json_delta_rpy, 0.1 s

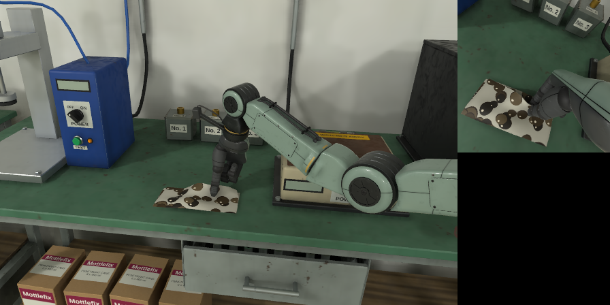R 482 666 884, -44 24 -86, 88 -6 -47, 0, tips 17 48 150, 22 64 151, 8 54 76, -14 52 68. Camera -335 522 1385, 90 12 -43, 14 -99 1

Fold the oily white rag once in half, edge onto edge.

{}
